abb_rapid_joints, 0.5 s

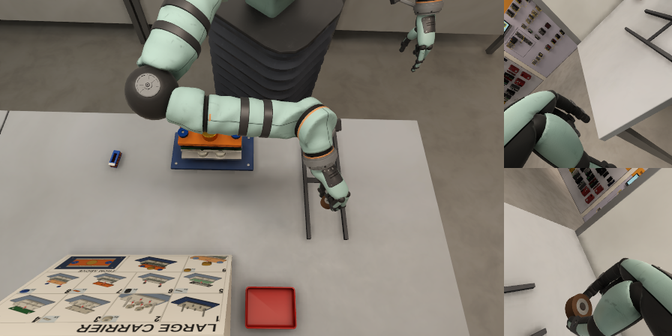R joints 18 74 -33 117 47 -78 92, 450 -394 168, 12 -11 -99, 94 -31 15, 14, tips 13 20 104, 12 57 105, 6 38 53. L joints 51 54 -65 127 60 -75 72, 388 95 172, 0 0 -100, -82 58 0, 41, tips 13 -3 105, 13 -75 106, 5 -36 62. Torso joints 397. Base. Camera 427 -658 792, -23 31 -92, 77 64 3
T_ROB_R: MoveAbsJ [18.1,73.7,-33.1,116.8,47.2,-77.7,91.8], vmax, fine, tool0;
T_ROB_R: g_MoveTo 14.5;
T_ROB_R: Set_thumb [12.5,20.3,104.1];
T_ROB_R: Set_index [12.4,56.9,105.2];
T_ROB_R: Set_middle [5.6,37.8,52.6];
T_ROB_L: MoveAbsJ [50.8,54.1,-65.4,126.5,59.8,-75.4,72.2], vmax, fine, tool0;
T_ROB_L: g_MoveTo 40.6;
T_ROB_L: Set_thumb [12.6,-2.7,104.6];
T_ROB_L: Set_index [12.9,-75.3,105.7];
T_ROB_L: Set_middle [5.4,-36.4,62.0];
Set_torso [397.1];
Set_base [0.0,0.0,0.0];

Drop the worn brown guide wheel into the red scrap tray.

T_ROB_R: MoveAbsJ [18.4,73.5,-33.2,116.6,47.3,-77.8,91.7], vmax, fine, tool0;
T_ROB_R: g_MoveTo 0.0;
T_ROB_R: Set_thumb [13.9,31.4,101.4];
T_ROB_R: Set_index [14.0,45.9,102.5];
T_ROB_R: Set_middle [5.6,37.8,52.5];
T_ROB_L: MoveAbsJ [50.8,54.1,-65.4,126.2,59.9,-75.2,71.9], vmax, fine, tool0;
T_ROB_L: g_MoveTo 40.7;
T_ROB_L: Set_thumb [12.6,-2.3,104.5];
T_ROB_L: Set_middle [5.4,-36.5,61.9];
Set_base [0.2,1.0,0.6];
